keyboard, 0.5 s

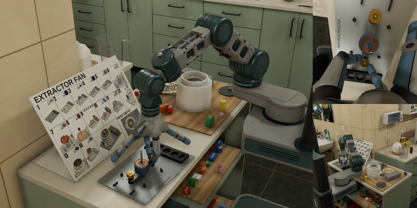R -26 748 1036, 0 100 1, -34 0 94, 21, tips 0 -20 158, 126 0 136, 0 19 159, -128 0 134. Base. Camera 797, -1 47 88, 100 1 0

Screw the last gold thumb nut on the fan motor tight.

> e15 x15
